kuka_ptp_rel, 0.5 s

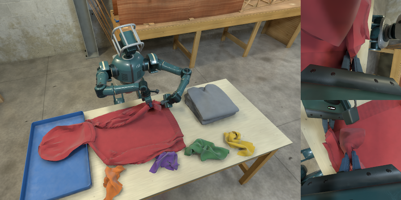R joints 100 12 -85 87 -79 83 -7, 449 64 920, 3 26 -97, 99 -11 0, 9. L joints 85 48 -90 92 -53 99 -45, 380 184 831, -59 -33 -74, -80 12 58, 8. Torso joints 248. Base. Camera 1383 -249 1938, -68 23 -70, 31 95 0

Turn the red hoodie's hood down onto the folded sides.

R: PTP_REL {A1 -0.30, A2 2.24, A3 0.23, A4 13.00, A5 -0.25, A6 -2.94, A7 5.46}
R: GRIP(3.8)
L: PTP_REL {A1 -0.01, A2 -0.06, A3 -0.01, A4 -0.08, A5 0.00, A6 0.02, A7 -0.01}
L: GRIP(4.4)
